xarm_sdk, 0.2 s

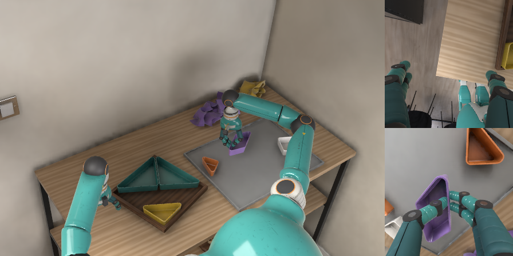R 491 -422 106, -12 -7 -99, 89 43 -14, 0, tips 0 -8 145, 12 6 146, -12 6 146. L 468 274 210, 0 0 -100, 0 -100 0, 126, tips 0 75 145, 12 -74 147, -12 -74 147. Base. Camera -380 828 1469, 50 -57 -65, -71 -70 7
right.set_servo_cartesian([491.3, -422.0, 105.7, -172.0, 0.4, 115.5])
right.set_gripper_position(0)
right.move_thumb(0.0, -7.9, 144.5)
right.move_index(11.5, 6.4, 145.7)
right.move_middle(-11.5, 6.5, 146.2)
left.set_servo_cartesian([468.0, 274.4, 209.8, -180.0, 0.0, 0.0])
left.set_gripper_position(850)
left.move_thumb(0.0, 75.1, 145.4)
left.move_index(11.5, -74.1, 146.5)
left.move_middle(-11.5, -74.1, 146.5)
base.move(0.0, 0.0, 0.0)

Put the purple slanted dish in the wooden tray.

right.set_servo_cartesian([491.3, -379.2, 105.7, -171.6, 0.1, 113.5])
right.move_thumb(0.0, 18.1, 128.1)
right.move_index(11.5, -13.3, 135.0)
right.move_middle(-11.5, -15.1, 134.9)
left.set_servo_cartesian([467.9, 274.6, 209.7, -180.0, 0.0, 0.0])
base.move(-0.1, 0.0, 0.0)
